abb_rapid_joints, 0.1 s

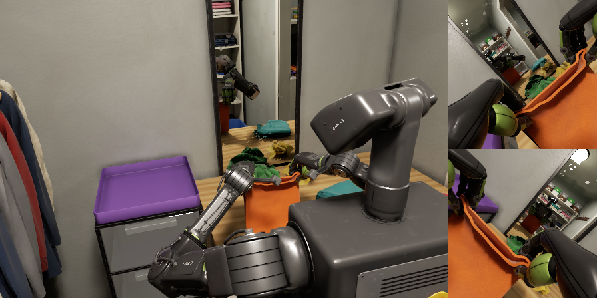R joints 45 30 -39 114 22 -66 33, 576 -86 1009, 47 17 -87, 81 30 50, 2, tips 16 39 124, 22 57 125, 3 55 125, -13 51 122, -28 53 109. L joints 48 31 -43 113 21 -66 37, 577 77 1010, 47 -17 -87, -82 29 -50, 2, tips 16 -37 125, 21 -54 127, 4 -53 126, -13 -47 121, -27 -49 109. Torso joints 405. Base. Camera -396 346 1580, 90 -17 -40, -22 -97 -6
T_ROB_R: MoveAbsJ [45.3,29.7,-39.2,113.6,22.0,-66.2,33.1], vmax, fine, tool0;
T_ROB_R: g_MoveTo 1.6;
T_ROB_R: Set_thumb [16.4,39.5,123.6];
T_ROB_R: Set_index [21.8,56.7,124.7];
T_ROB_R: Set_middle [3.4,55.3,124.6];
T_ROB_R: Set_ring [-12.7,51.0,121.9];
T_ROB_R: Set_little [-27.5,52.9,109.2];
T_ROB_L: MoveAbsJ [48.1,30.6,-43.4,113.2,21.3,-65.8,37.4], vmax, fine, tool0;
T_ROB_L: g_MoveTo 1.7;
T_ROB_L: Set_thumb [16.3,-37.2,125.3];
T_ROB_L: Set_index [20.6,-54.4,126.6];
T_ROB_L: Set_middle [3.9,-53.4,126.2];
T_ROB_L: Set_ring [-12.7,-47.1,121.2];
T_ROB_L: Set_little [-27.3,-49.1,109.2];
Set_torso [405.1];
Set_base [0.0,0.0,0.0];

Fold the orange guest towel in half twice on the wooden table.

T_ROB_R: MoveAbsJ [44.6,29.0,-39.5,110.9,20.5,-62.8,32.5], vmax, fine, tool0;
T_ROB_R: g_MoveTo 0.0;
T_ROB_R: Set_thumb [16.5,53.6,118.4];
T_ROB_R: Set_index [20.9,48.3,121.6];
T_ROB_R: Set_middle [3.8,51.5,123.0];
T_ROB_R: Set_ring [-12.7,51.8,121.9];
T_ROB_L: MoveAbsJ [47.6,29.9,-43.5,109.9,20.3,-62.0,36.5], vmax, fine, tool0;
T_ROB_L: g_MoveTo 0.0;
T_ROB_L: Set_thumb [18.3,-67.7,112.3];
T_ROB_L: Set_index [19.1,-35.8,119.1];
T_ROB_L: Set_middle [4.8,-43.9,121.7];
T_ROB_L: Set_ring [-12.7,-47.0,121.2];
T_ROB_L: Set_little [-27.4,-49.0,109.2];
